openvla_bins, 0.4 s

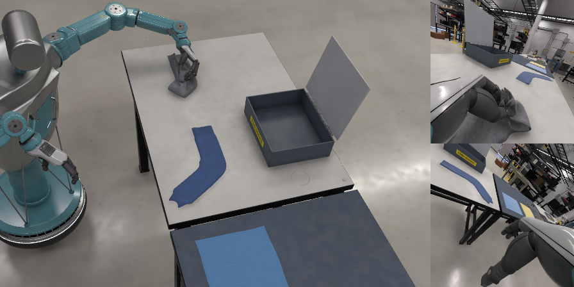R -492 94 1516, -6 67 74, 94 30 -19, 93, tips 15 -7 124, 22 101 125, 4 101 125. L -135 -284 2026, -37 92 -14, -91 -34 22, 7, tips 15 -36 125, 21 -57 125, 4 -57 125. Base. Camera 1379, 6 -66 -75

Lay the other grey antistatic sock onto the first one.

128 128 128 128 128 128 247 128 128 128 128 128 128 128 128 128 131 124 132 133 129 127 53 128 134 128 128 123 128 128 124 128 128 128 128
